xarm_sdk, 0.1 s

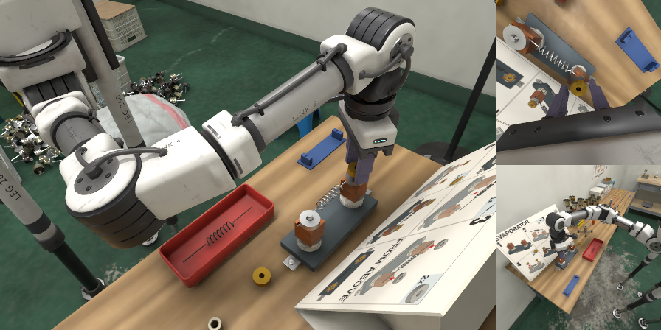R 740 212 107, 0 1 -100, -68 73 1, 39. Camera 870 -199 527, -48 53 -70, 80 60 -10
arm.set_servo_cartesian([740.3, 211.7, 106.6, 179.5, 0.4, -137.2])
arm.set_gripper_position(300)

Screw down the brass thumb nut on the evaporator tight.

arm.set_servo_cartesian([740.3, 212.0, 105.5, 179.2, 0.5, -130.9])
arm.set_gripper_position(138)
